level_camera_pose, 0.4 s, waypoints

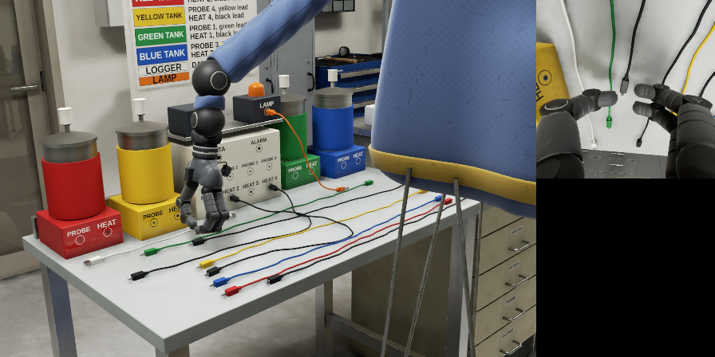R -185 537 1394, -14 98 -10, 68 2 -73, 23, tips 0 -23 159, 15 21 160, -15 22 160. Base. Camera 575, -1 28 96, 100 3 0
R454634599486598490568502427023t500500500i500500500m500500500 B500500500

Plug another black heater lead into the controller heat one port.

R455641601486599491568503427022m500500501
